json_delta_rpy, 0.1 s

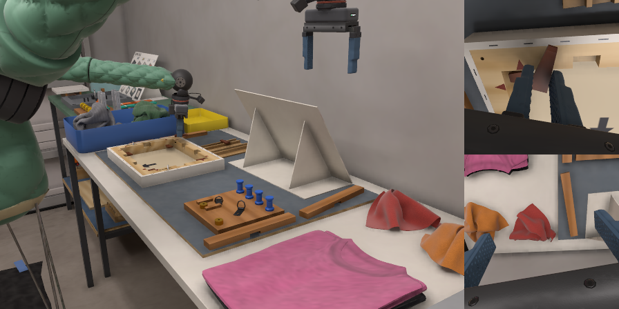R 704 -459 409, 0 0 -100, 0 100 0, 110. L 831 373 82, -8 8 -99, -47 -88 -4, 19. Base. Camera -107 -1094 530, 60 74 -30, 76 -64 -4

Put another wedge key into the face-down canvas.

{"right": {"position": {"x": -0.5, "y": 0.4, "z": 0.5}}, "left": {"position": {"x": -17.1, "y": 11.4, "z": -1.6}, "rotation": {"roll": -1.5, "pitch": -1.3, "yaw": 5.8}, "grip": 0.00}}
